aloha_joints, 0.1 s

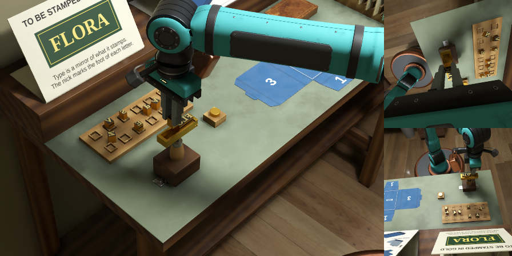R joints -9 -4 96 0 87 119, 616 85 175, 1 0 -100, 94 -35 0, 16. Base. Camera 218 947 1059, 27 -67 -69, -91 -41 3
[-0.151, -0.063, 1.671, 0.003, 1.525, 2.075, 0.14, 0.000, 0.000, 0.000]

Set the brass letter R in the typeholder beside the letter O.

[-0.151, -0.065, 1.682, 0.003, 1.517, 2.065, 0.00, 0.000, 0.000, 0.000]
